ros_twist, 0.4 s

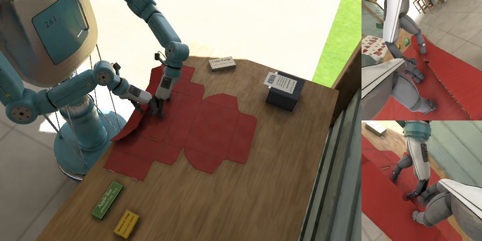R 448 -44 832, 6 2 -100, 98 20 6, 26, tips 16 32 123, 21 72 125, 4 73 125. L 487 34 798, 1 -1 -100, -6 100 -1, 60, tips 15 -10 124, 21 -84 125, 4 -86 126. Base. Camera 857 -576 1689, -26 52 -81, 90 43 0

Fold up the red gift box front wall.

right_twist: {linear: {x: -0.004, y: 0.000, z: 0.005}, angular: {x: 0.00, y: 0.00, z: 0.00}}
right_gripper: {position: 0.029}
right_thumb: {thumb_x: -0.002, thumb_y: -0.020, thumb_z: 0.003}
right_index: {index_x: 0.000, index_y: 0.000, index_z: 0.000}
right_middle: {middle_x: 0.000, middle_y: 0.000, middle_z: 0.000}
left_twist: {linear: {x: 0.000, y: -0.001, z: -0.001}, angular: {x: 0.00, y: 0.00, z: 0.00}}
left_gripper: {position: 0.061}
left_thumb: {thumb_x: 0.000, thumb_y: 0.000, thumb_z: 0.000}
left_index: {index_x: 0.002, index_y: -0.003, index_z: 0.000}
left_middle: {middle_x: 0.000, middle_y: 0.003, middle_z: -0.001}
cmd_vel: {linear: {x: 0.000, y: 0.000}, angular: {z: 0.000}}
